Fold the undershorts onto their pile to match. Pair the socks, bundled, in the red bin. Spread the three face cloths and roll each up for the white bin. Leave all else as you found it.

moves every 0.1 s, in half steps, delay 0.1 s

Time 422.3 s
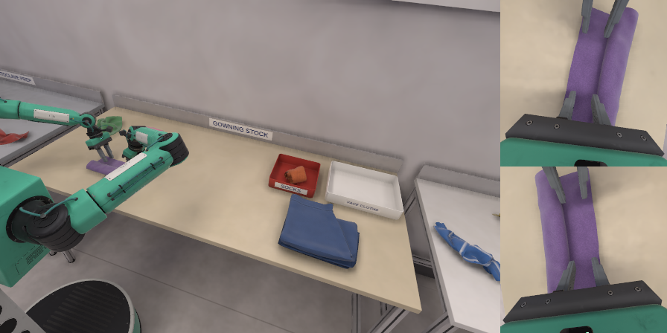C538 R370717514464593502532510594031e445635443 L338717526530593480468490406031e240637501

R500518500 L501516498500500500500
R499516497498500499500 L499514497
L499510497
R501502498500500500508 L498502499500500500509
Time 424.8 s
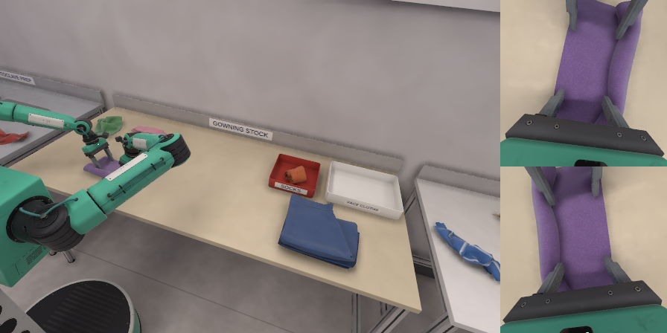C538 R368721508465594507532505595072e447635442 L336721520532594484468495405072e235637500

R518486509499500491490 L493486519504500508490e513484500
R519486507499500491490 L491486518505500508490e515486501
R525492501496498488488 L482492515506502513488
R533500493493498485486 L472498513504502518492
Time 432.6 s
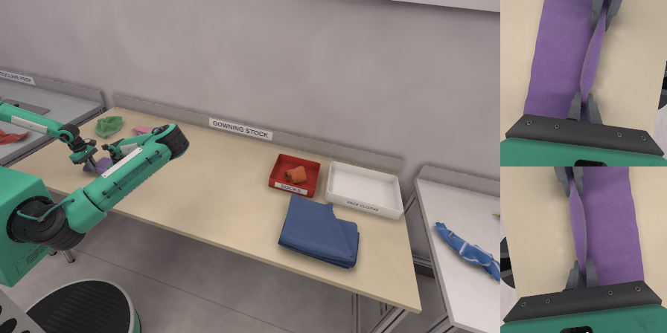C538 R364719493470595513532497595010e447623438 L330720506531595492468503405010e229629496

R501494503475500510500 L500494500474500507500
R501494503475500510500 L500494500474500507500
R502496501476500508500 L500494500473500509500
R502496501474498507500 L500496500475500510500
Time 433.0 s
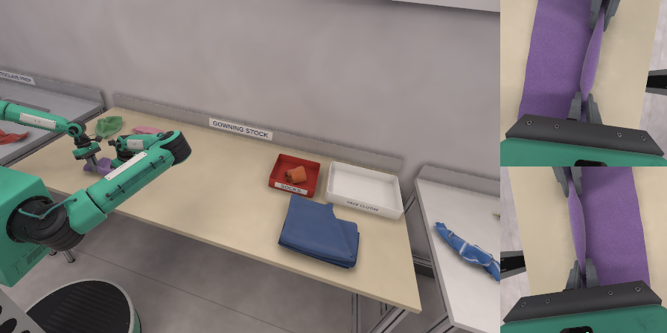C538 R364718494464593495532518593010e449630439 L330719506526593474469483407010e231633498

R500496500473498509500 L501496498475502510500
R500496500473500509500 L501496498473500509500
R501498498476500508500 L500496500474500507500
R501498498476500508500e485524518 L500496500476500508500e530518511
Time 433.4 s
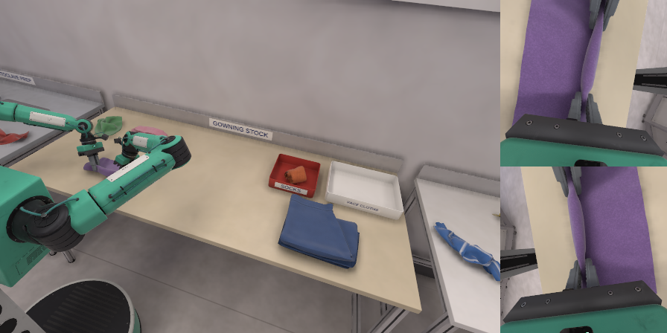C538 R364718494458588477530537588009e448637442 L331718506520588456471463412010e236638501

R501496498474500507500 L499496497475500510500
R500496500473500509500 L499496497475500510500
R500496500473500509500 L500498500473500509500
R500498500473500509500 L499496502473500509500
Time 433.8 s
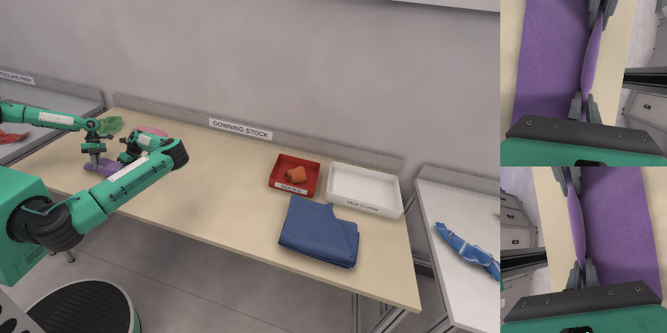C538 R364717494452579461527555579009e445642445 L331718506514580441473446420010e242641503

R502498501473500509500 L500498500473502509500
R502500501473500509500 L500498500473500509500
R503500499473500509500 L501500498471500509500
R500500500471500509500 L500502500471500509500
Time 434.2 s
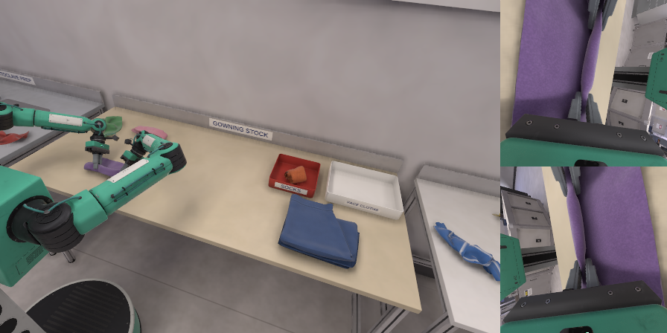C538 R364717495447565446522573565009e441651450 L331718507509565425478427435010e250649505

R500500500478498507500 L500502500478502509500
hold
R501498496497500501500
hold
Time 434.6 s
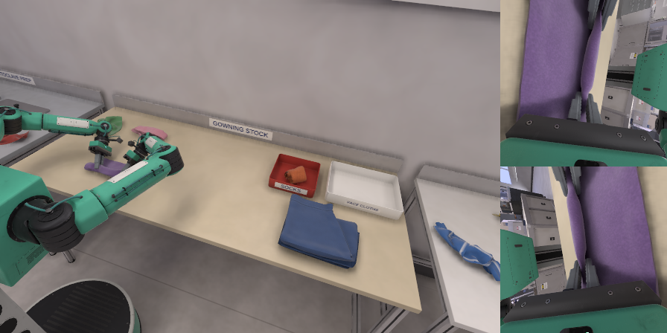C538 R365718495445558439519579558009e438655451 L331718507506557418480421443010e254652505

hold
L498498499
hold
R500496496498500499513
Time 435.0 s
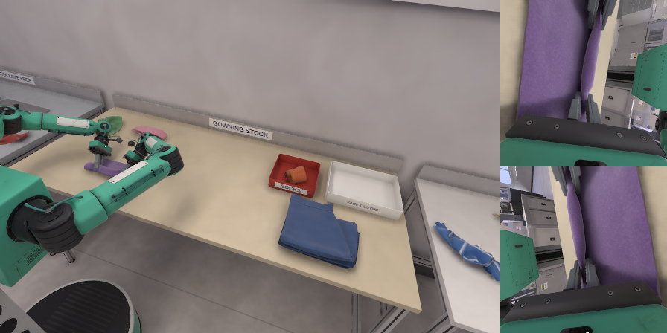C538 R365718495445557439519579558009e438655451 L331718507506558419480421442010e254652505

R498488489
R495482483500500500526
R495480485
R497484490500500500518
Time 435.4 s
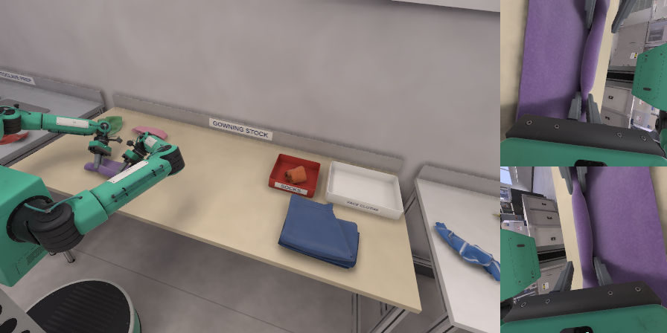C538 R364715493445557439520579557040e439653451 L331718507506558419480421442010e253652505

R498486495e497490503 Le507506498
R500492500503500499503 Le510500502
R502494507508500496500e494490504
R507496515515500495503 Le510502502
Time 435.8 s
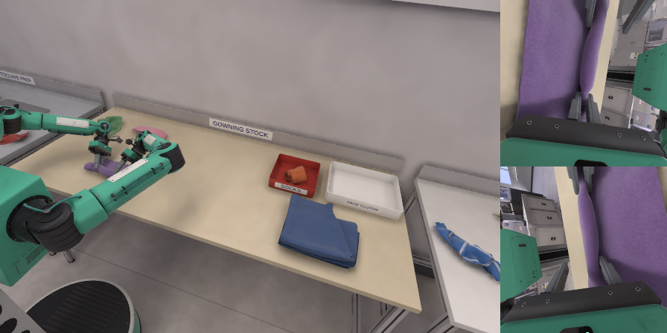C538 R364713493445558440520579558061e440650450 L331718507506558418480421442010e254652505

R509500521517500495500
R508496524519500494500
R505496517522500491500
R503490510527500491500
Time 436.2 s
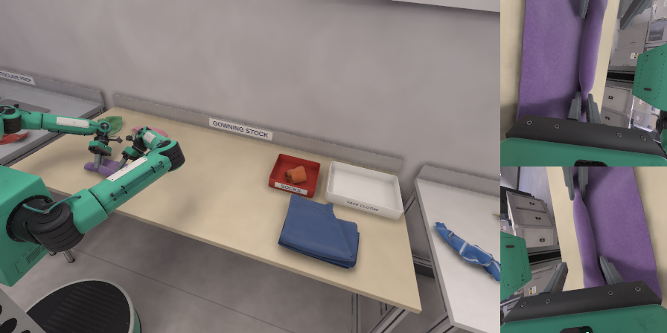C538 R366713498449570450524568570064e440646449 L331718507506558419480421442010e254652505

R502486505529500491500
R504484508527500491500
R502486507527500491500
R500488504527500491500
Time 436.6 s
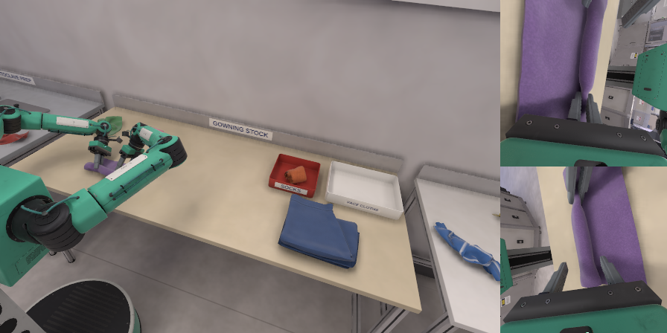C538 R366710500453580463527553580064e443641447 L331718507506558419480421442010e254652505

R502490505527500491500
R503492503527500491500
R501494503529500491500
R501494503527502491497e506470485
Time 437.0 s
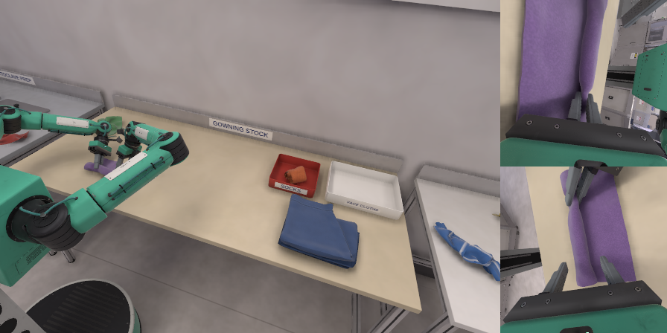C538 R367709501459589480530534589064e446634443 L331718507506558419480421442010e254652505

R501494503527500491500
R501494503527500491500
R501494503526500493500
R501494503526500493500
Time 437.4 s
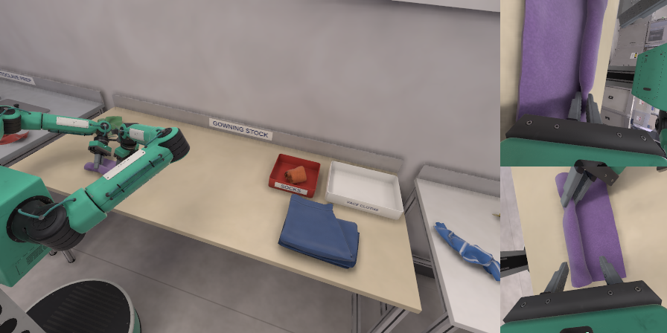C538 R367708502465594498532513594061e447628439 L331718507506558419480421442010e254652505

R500496500527500491500
R498500495528500489503e493462489
R490504475529500490500
R486506458529500491500
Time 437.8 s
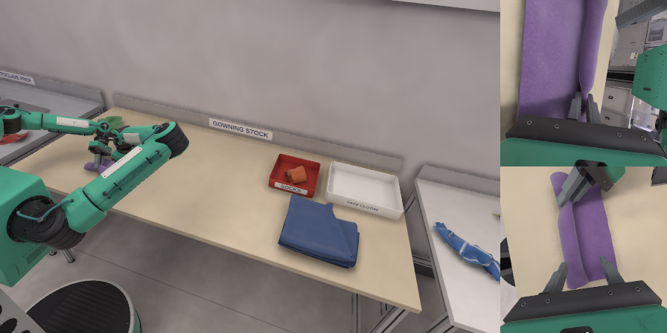C538 R367708502472594518532492594064e447621436 L331718507506558419480421442010e254652505

R489504466517500495500
hold
hold
R500500500500500500500
